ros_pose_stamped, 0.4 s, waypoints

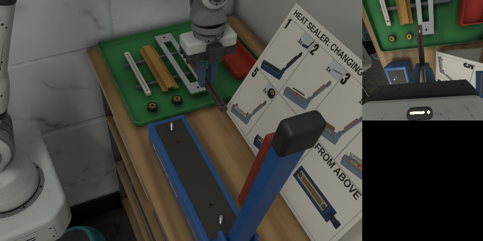R 538 -62 123, 0 0 -100, 99 -11 0, 13. Base. Camera 157 -687 717, 32 63 -70, 89 -46 -1
pose: {position: {x: 0.5378, y: -0.0615, z: 0.1228}, orientation: {x: -0.745, y: -0.668, z: 0.002, w: 0.001}}
gripper: {position: 0.0128}
base: {forward: 0.0000, left: 0.0000, turn_left: 0.000}

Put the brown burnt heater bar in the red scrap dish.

pose: {position: {x: 0.6406, y: 0.0494, z: 0.1221}, orientation: {x: -0.745, y: -0.668, z: -0.001, w: 0.001}}
gripper: {position: 0.0000}
base: {forward: 0.0001, left: 0.0000, turn_left: 0.000}
